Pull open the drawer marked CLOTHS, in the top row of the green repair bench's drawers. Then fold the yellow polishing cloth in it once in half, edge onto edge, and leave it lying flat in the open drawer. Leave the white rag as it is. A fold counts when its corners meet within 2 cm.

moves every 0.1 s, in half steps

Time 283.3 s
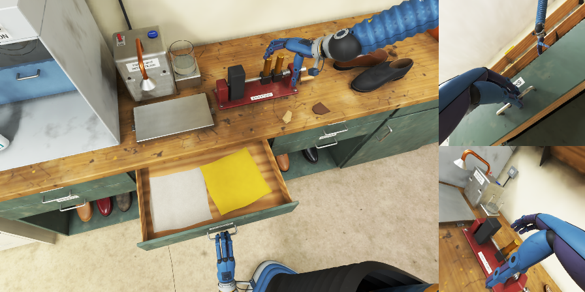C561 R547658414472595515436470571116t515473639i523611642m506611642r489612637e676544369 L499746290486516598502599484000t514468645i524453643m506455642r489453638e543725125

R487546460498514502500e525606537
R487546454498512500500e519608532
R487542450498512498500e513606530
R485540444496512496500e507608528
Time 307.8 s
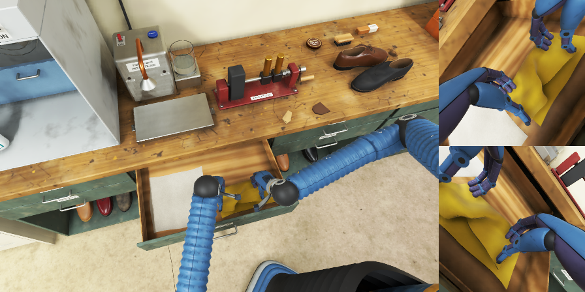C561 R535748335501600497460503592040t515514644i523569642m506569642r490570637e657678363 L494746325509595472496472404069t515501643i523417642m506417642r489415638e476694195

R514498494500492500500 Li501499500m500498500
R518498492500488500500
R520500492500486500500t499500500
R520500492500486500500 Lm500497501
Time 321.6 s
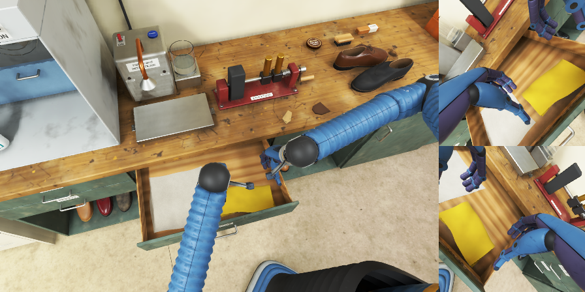C561 R542705337509597477460525588069t515500643i523584642m506584642r489584637e660649379 L496708323505598479508478403068t515500643i523417642m506417642r489416637e469686196

R500456514502506496500 L476432508504490510500m500498500
R500474508t500499500 L486460504
R500488500
hold
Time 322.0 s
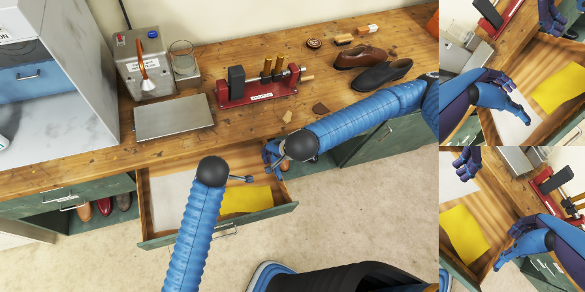C561 R542701339510597477462525589070t515499643i523584642m506584642r489584637e659647380 L493701325502598480512480403070t515501643i523416642m506416642r489416637e466682199

hold
hold
L502526494500500498500
L504556492498502494500
L504584490498502492500
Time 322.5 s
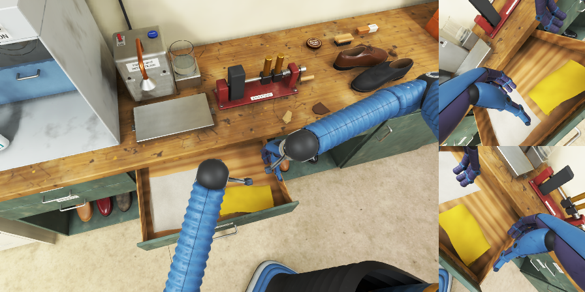C561 R542701339510597477462525589070t515499643i523584642m506584642r489584637e659648380 L494705324504598480512479403070t515501643i523416642m506416642r489416637e468685197

L506594490500502490500
L508602490498502490500
L508602490498504490500
L506594490500504492500e522528482
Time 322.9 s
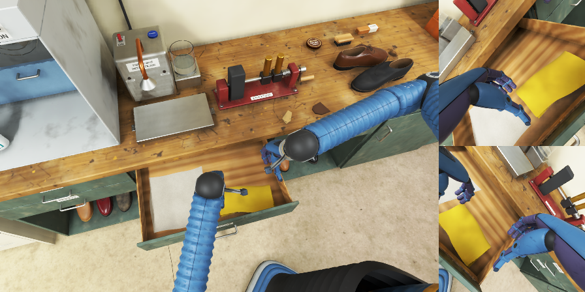C561 R542701339510597477462525589070t515499643i523584642m506584642r489584637e659648380 L496728322511597477508477403070t515501643i523416642m506416642r489416637e474693192

L504582490500502494500e518522484
L504560490500500496500
L502540492
L500524494
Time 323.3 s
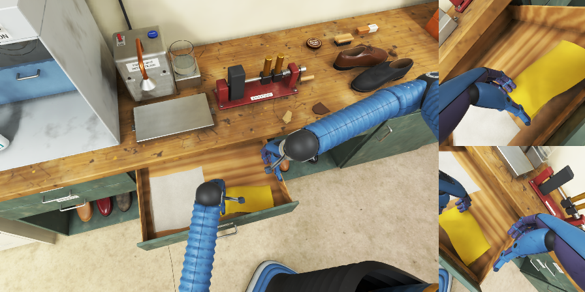C561 R542701339510597477462525589070t515499643i523584642m506584642r489584637e659648380 L496742321514596477506476403070t515501643i523416642m506416642r489416637e477696189

L502518494
L502508494
L500498496
L500478498
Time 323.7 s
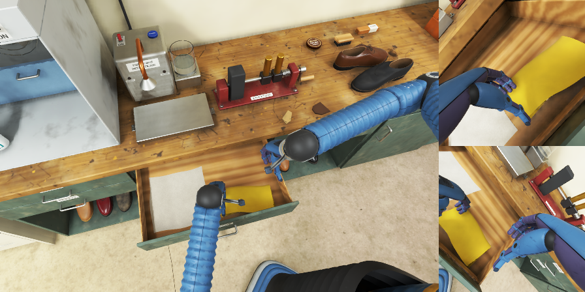C561 R542701339510597477462525589070t515499643i523584642m506584642r489584637e659648380 L496745320514596477506476403070t515501643i523416642m506416642r489416637e477697188

L500458498
L500434500502500502500
L498414504502498506500
L496400508502498508500
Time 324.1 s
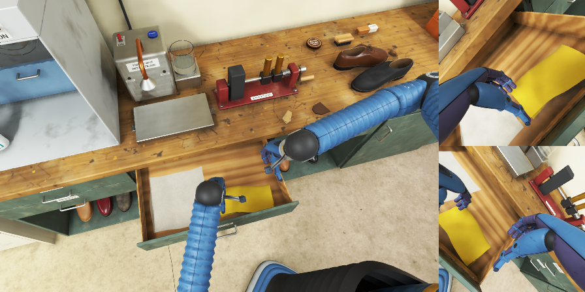C561 R542701339510597477462525589070t515499643i523584642m506584642r489584637e659648380 L496736321513597478507477403070t515501643i523416642m506416642r489416637e474695189

L494392508500498508500
L494390508500498510500
L494390510502496510500e471456537
L496404508502496510500
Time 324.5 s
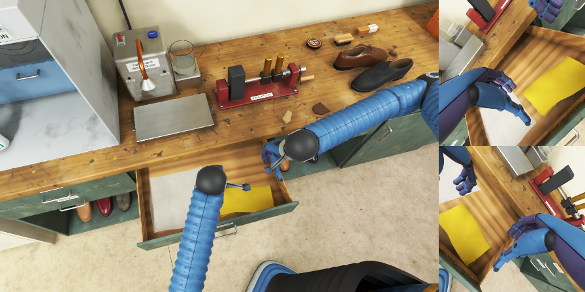C561 R542701339510597477462525589070t515499643i523584642m506584642r489584637e659648380 L494711323506598480511479403070t515501643i523416642m506416642r489416637e469687195

L496424506500498508500
L500454502500500504500
hold
hold
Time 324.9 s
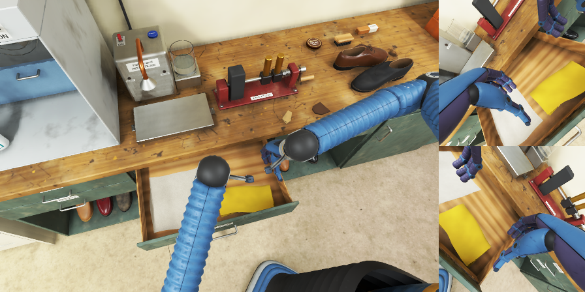C561 R542701339510597477462525589070t515499643i523584642m506584642r489584637e659648380 L494701325502598480512480403070t515501643i523416642m506416642r489416637e466682199

hold
hold
hold
hold
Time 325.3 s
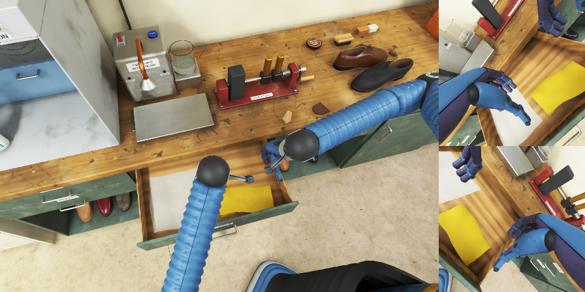C561 R542701339510597477462525589070t515499643i523584642m506584642r489584637e659648380 L494701324502598480512480403070t515501643i523416642m506416642r489416637e466682199

hold
hold
hold
hold
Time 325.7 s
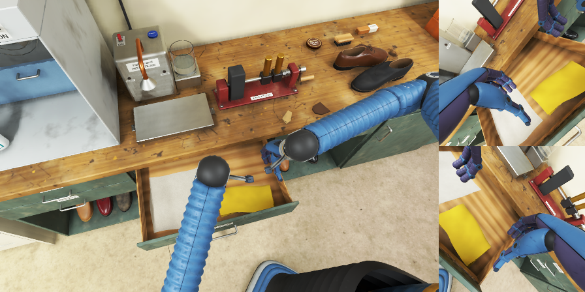C561 R542701339510597477462525589070t515499643i523584642m506584642r489584637e659648380 L494701325502598480512480403070t515501643i523416642m506416642r489416637e466682199

done
